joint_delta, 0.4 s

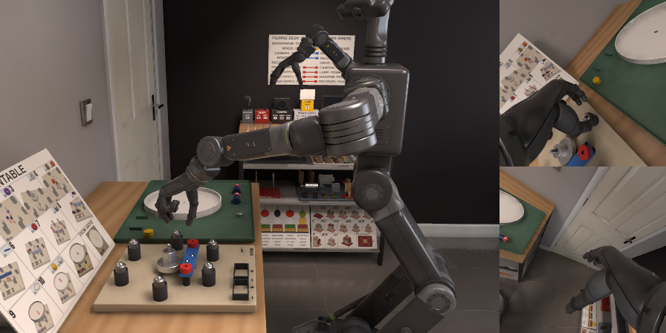R joints 71 87 -28 135 -88 96 -133, 304 -329 354, 0 0 -100, 100 0 0, 96, tips 15 -12 123, 21 106 124, 4 106 125, -13 107 122, -28 104 102. L joints 75 86 -91 103 72 -35 19, 445 452 96, 6 -1 -100, -99 11 -6, 40, tips 15 -20 124, 24 -74 125, 6 -75 126, -10 -41 65, -21 -39 59. Torso joints 359. Base. Camera 40 1368 524, 23 -93 -28, -97 -24 1

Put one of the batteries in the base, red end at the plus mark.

R493507496504497488500500 L516436499622303349816501t500500500i500500500m500500500r500500500l500500500 T504 B500500500
